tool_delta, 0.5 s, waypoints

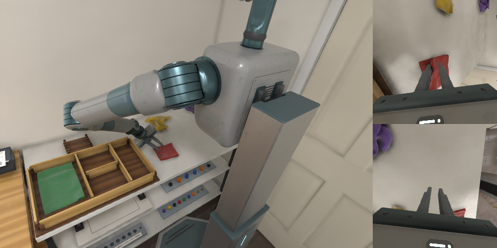R 152 733 1244, 3 97 -26, 28 -25 -92, 22. L -66 833 963, 57 75 34, 64 -67 39, 24. Base. Camera 855, 7 56 83, 99 -12 0

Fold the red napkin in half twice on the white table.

L500508507 B500500500
